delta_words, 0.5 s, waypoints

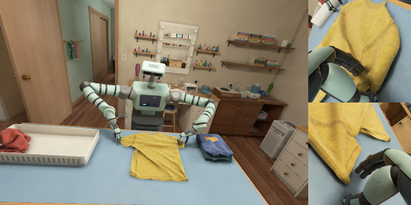R -198 689 828, 0 100 0, 64 0 -77, 42, tips 12 13 104, 18 67 105, 3 67 105. L 298 687 847, 0 100 0, 99 0 17, 42, tips 12 -12 105, 18 -66 106, 3 -67 106. Base. Camera 1514, 5 41 91, 99 -11 0

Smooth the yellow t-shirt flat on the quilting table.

R left 20 up 28 away 1 ccw 1 open 1t500500500i500500500m500499500 L right 18 up 30 away 3 ccw 1 open 1t500500500i500500500m500500500
